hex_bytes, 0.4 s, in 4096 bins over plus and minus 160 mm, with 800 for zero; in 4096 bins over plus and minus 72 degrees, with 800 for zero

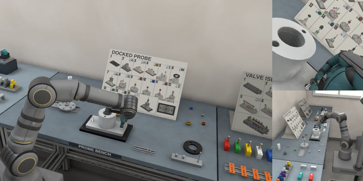R 4 696 930, -14 99 4, 20 -1 98, 4, tips 15 26 90, 15 49 92, 5 37 57. Base. Camera 1592, 5 48 87, 100 -9 0

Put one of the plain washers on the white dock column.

80A7FA80480280B7FFFC8800800800800800800800800800800800800
